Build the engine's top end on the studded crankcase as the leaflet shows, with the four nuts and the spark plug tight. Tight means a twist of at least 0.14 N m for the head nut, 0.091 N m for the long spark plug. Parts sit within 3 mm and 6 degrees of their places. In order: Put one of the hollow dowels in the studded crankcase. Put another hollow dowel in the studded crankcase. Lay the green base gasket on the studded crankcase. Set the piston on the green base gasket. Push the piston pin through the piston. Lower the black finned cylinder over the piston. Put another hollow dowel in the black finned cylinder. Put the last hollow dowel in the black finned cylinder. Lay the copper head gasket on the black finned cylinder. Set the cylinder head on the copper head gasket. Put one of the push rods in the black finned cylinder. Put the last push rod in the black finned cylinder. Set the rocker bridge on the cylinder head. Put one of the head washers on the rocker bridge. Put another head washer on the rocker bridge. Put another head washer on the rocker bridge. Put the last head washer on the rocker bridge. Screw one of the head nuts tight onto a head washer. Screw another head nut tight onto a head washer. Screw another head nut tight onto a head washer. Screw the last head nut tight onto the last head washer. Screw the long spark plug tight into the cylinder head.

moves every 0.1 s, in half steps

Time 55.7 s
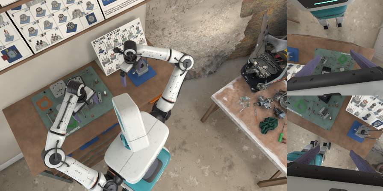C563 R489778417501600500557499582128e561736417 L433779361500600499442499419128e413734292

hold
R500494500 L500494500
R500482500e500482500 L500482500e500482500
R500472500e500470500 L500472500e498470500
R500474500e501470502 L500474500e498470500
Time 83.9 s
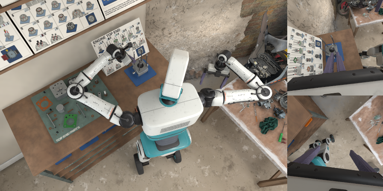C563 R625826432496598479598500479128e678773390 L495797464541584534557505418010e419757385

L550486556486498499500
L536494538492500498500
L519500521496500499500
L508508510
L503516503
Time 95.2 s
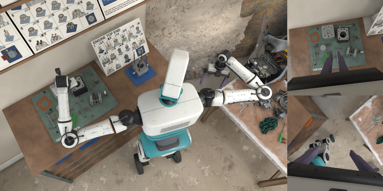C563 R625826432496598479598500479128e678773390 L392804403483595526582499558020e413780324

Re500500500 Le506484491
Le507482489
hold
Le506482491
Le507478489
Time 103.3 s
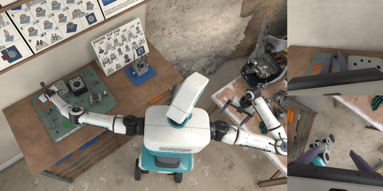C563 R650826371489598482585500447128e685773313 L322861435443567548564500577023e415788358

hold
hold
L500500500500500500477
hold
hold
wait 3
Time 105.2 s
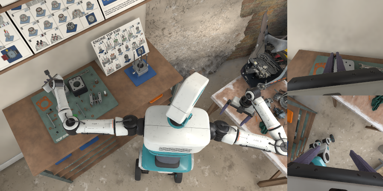C563 R650826371489598482585500447128e685773313 L342830439441566546562500579010e413779341

L600454519500496498500e501500482
L602458520499496498500
L602460520
L602464522499498498500
L600466521499496498500
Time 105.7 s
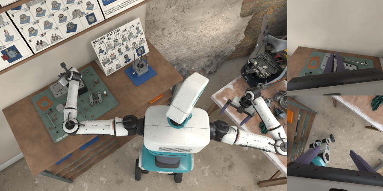C563 R650826371489598482585500447128e685773313 L369818444440566544559500581010e413779339

L602466522499496498500
L603466524499496498500
L603468526498496500500
L604470530498496500500
L605472533499496498500
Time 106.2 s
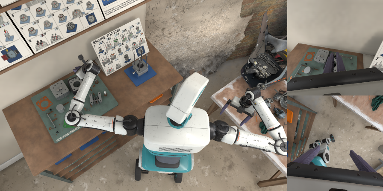C563 R650826371489598482585500447128e685773313 L396808450438566542556500583010e414780352

L605472533499496498500e517502587
Re499494498 L603472534498496500500e523494590
L599474533498496500500
L598474535500496500500
L600476538500496500500e543486589
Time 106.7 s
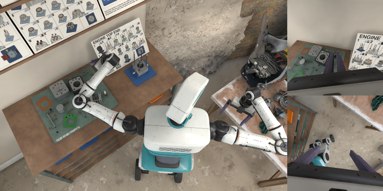C563 R650826371489598482585500447128e685773313 L424800459437567539552500585010e421780377

L600480538500496500500e549464583
L600482538500496500500e554438571
L598480537500496500500e562428565
L597480539500496500500e569432561
L598484543500496498500e578436557
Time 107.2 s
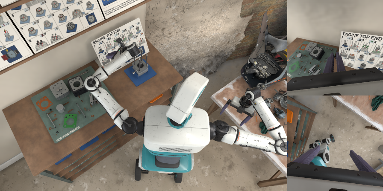C563 R650826371489598482585500447128e685773313 L451795469434566536548500588010e437765397

L599488548e588438553
L599490548500498498500e597440547
L602492546500496500500e608444539
L602496546e617450534
L601496548500498500500e621462526
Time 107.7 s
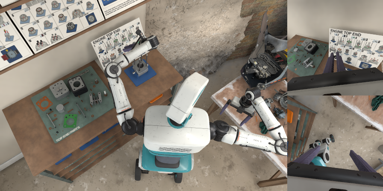C563 R650826371489598482585500447128e685773313 L478793482433567533545501589010e466749409

L597496549502498499500e624482525
L593496550502498499500
L579500545
L567502537500500500500
L547504524
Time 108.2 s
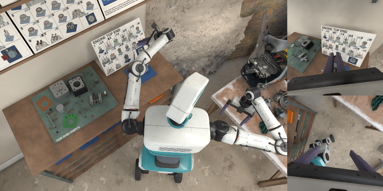C563 R650826371489598482585500447128e685773313 L500792493433567531542500591010e498751414

L530506514502500500500
L513512507
L503516503
L501518502
L500516500
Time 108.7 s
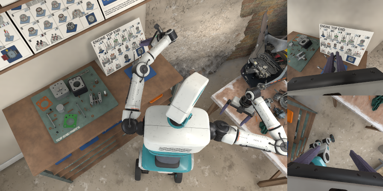C563 R650826371489598482585500447128e685773313 L503795495432567532542500591010e504755415

L500510500
hold
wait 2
L500502500
L500506500
L500510500500498502500
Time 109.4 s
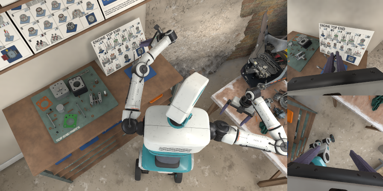C563 R650826371489598482585500447128e685773313 L503797495433567532542500591010e503755415

L500510498
L500508498
L498506500
L498504501
L500506500
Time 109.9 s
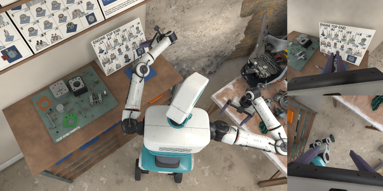C563 R650826371489598482585500447128e685773313 L503799494432566531541500591010e504757415

L500506500
L500506500
L500506500
L500508498
L500506498
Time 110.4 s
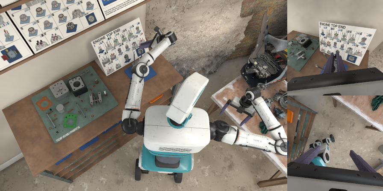C563 R650826371489598482585500447128e685773313 L503800494432566531541500591010e503757416

hold
hold
L502522500
L502542500
L500550500
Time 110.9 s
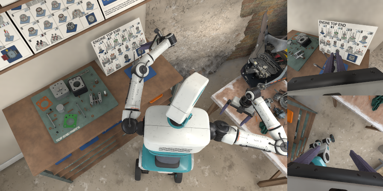C563 R650826371489598482585500447128e685773313 L503805494431566531541500591010e503759416

L500550500
L498550500
L498548500
L500548500
L500550500
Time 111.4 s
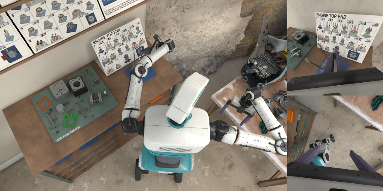C563 R650826371489598482585500447128e685773313 L503819494432566531541500591010e501765418

L500552500
L500552500
L500550500
L500548500
L500542500
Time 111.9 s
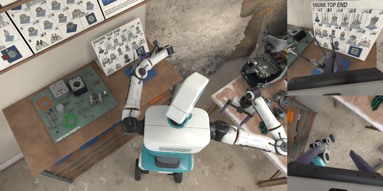C563 R650826371489598482585500447128e685773313 L503833494432566531541500591010e501772419

L500536500
L500524498
L500516498
L500512498
L500512498
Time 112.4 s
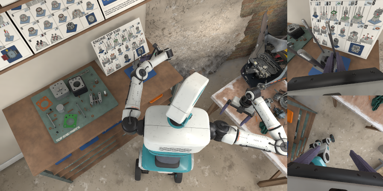C563 R650826371489598482585500447128e685773313 L503839494432566531541500591010e502776420

hold
L500508498
hold
hold
L500500500500500500500
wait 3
L500502500500500500515
L500504500498500500509
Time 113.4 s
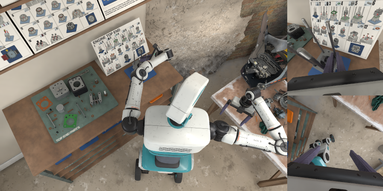C563 R650826371489598482585500447128e685773313 L503839494431565532541500591010e502776420

hold
L500506498499500498500
hold
hold
L498500500
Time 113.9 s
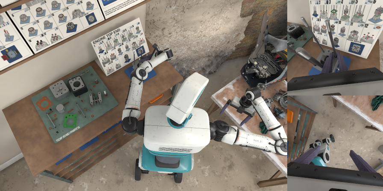C563 R650826371489598482585500447128e685773313 L503840494432566531541500591019e502776420

L500498502
L500494502
L500482500
L500472500
L500472500
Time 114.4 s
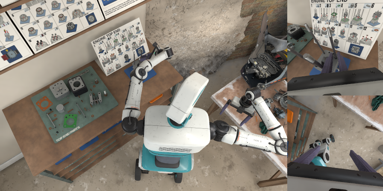C563 R650826371489598482585500447128e685773313 L503835494432566531542500591019e501774419

L498480500
hold
L500498500
hold
hold
L500472500
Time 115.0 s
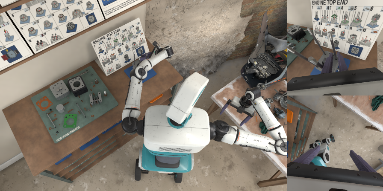C563 R650826371489598482585500447128e685773313 L503833494432566531541500591019e501772419

L500444500
L498420500
L498410500
L502404500
L504404499
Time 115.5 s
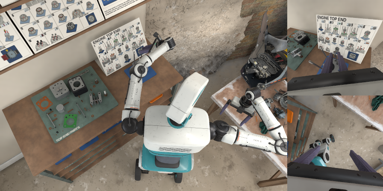C563 R650826371489598482585500447128e685773313 L503810494432567531541500591019e501762417

L501404494
L500410485
L496440460
L493472436e442448483
L491492436e449450481
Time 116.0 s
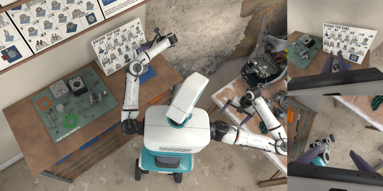C563 R649826371489598482585500447128e685773313 L502793484432566532542500591019e495749413

L494498451e470460480
L499502473
hold
hold
L498502500
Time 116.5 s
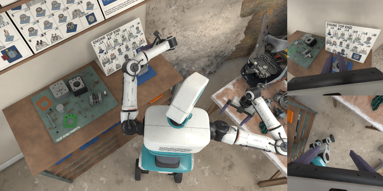C563 R650826371489598482585500447128e685773313 L502794479432566531541500591019e491744411

hold
L500500500 B501500501
B509500507
B524500519
B539501531
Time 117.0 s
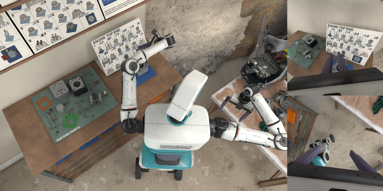C563 R648826381490598482587500450128e685773321 L497793483431566529538500592019e489744414

L496506509 B548502538
R499500506 B550502539
L499500498 B545501535
B533501526
R501500496 B516501513
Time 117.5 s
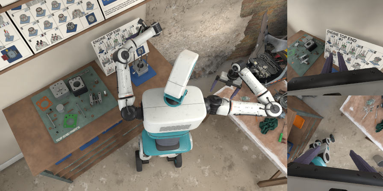C563 R640826417492598479592499461128e685773363 L477794500428567519526500597019e478744429

L503496495
hold
hold
L499502504
hold
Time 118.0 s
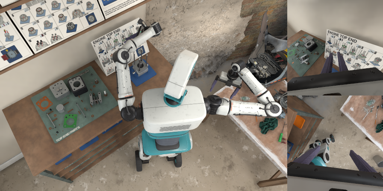C563 R640826416492598480592500461128e684773364 L477794499428566520526500596019e478744429

hold
hold
hold
L482494489500506500500e475478483
L461488474500510498500e445460464
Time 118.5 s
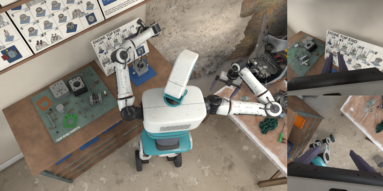C563 R640826416492598480592500461128e684773364 L474793497428566522529500596019e476742428

L439494456501516496500e410460446
L424508448501522496513e387474434
L420516443501524496500
L421520439500524498540
L423524437498522501540
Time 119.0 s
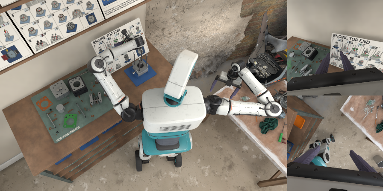C563 R640826416492598480592500461128e684773364 L454796483436567537549497587053e446737410

L425526436497522503540
L426528434497522503538
L426530432495520503519
L429532431493520504500e417576403
L431532429491520504500e425602398
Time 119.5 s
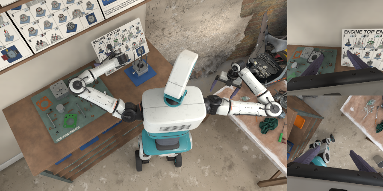C563 R640826416492598480592500461128e684773364 L434804465443567548566502575100e421750385

L432532427491520504500e439620392
L434532426493518504500e457628386
L437532424493518504500
L439534423491518504500
L440536421489520503500e526636387
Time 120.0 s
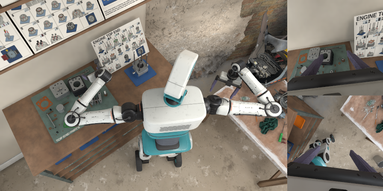C563 R640826416492598480592500461128e684773364 L417812444451569553579509561100e411787353

L440536419487520503500e545622394
L442538417487520501500e560604402
L448540419488520499500e567590416
L449542417488520499500e572576427
L451542416488520497500e570558435
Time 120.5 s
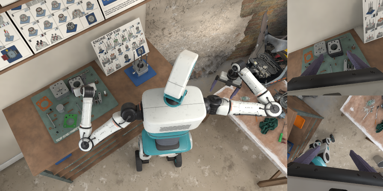C563 R640826416492598480592500461128e684773364 L402823422462575554589515542100e428815327

L452544414489520495500e566540444
L454544414489522495500e557528453
L456544413489522495500e549518461
L458544413489522493500e537508468
L462542412492522492500e529502474
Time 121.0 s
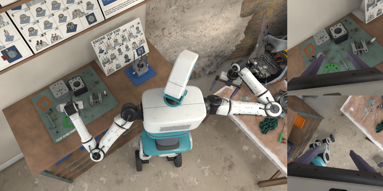C563 R640826416492598480592500461128e684773364 L389835399478582554597512521100e442823315

L466542413495524488500e522498479
L468542416497524489500e512494484
L470542422496520491500e505490489
L476536440496516493500e497490495
L483530461498512493500
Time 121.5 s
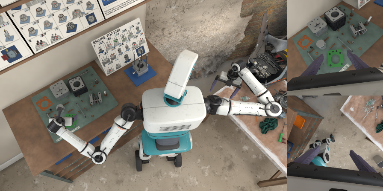C563 R640826416492598480592500461128e684773364 L382845379497584554600502502100e445821311

L487530476499506498500
L493536486498502500500
L498538493
L498534500e509482480
L500522500e506474477
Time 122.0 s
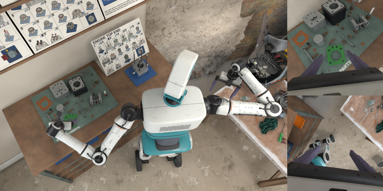C563 R640826416492598480592500461128e684773364 L380855376499585553600501500100e447820309

Le503486488
L500500500
hold
L498502500
L498516500e501470480
L498530500500498500500e503454470
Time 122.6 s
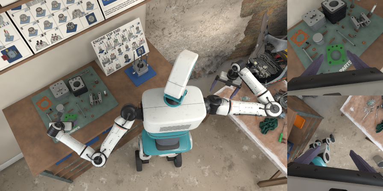C563 R640826416492598480592500461128e684773364 L380857376499585553600501500100e447816306

L500532500e503466478
L501528502e503482488
L500522500e501490494
L500516500
hold
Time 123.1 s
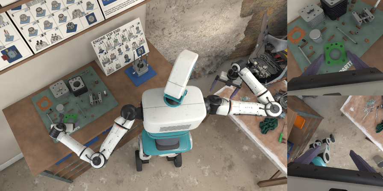C563 R640826416492598480592500461128e684773364 L380864376498585553600501501100e448811303

L500502500
hold
L500500500500500500460
L500500500500500500460
L500500500500500500460
hold
L500500500500500500460
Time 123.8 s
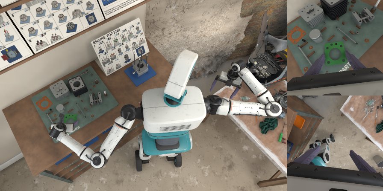C563 R640826416492598480592500461128e684773364 L380864376498585553600501501087e448811303

L500500500500500500490
L500500500500500500490
L500500500500500500490
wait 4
L500468500
L500434500
L502418500
L503416505e486472499
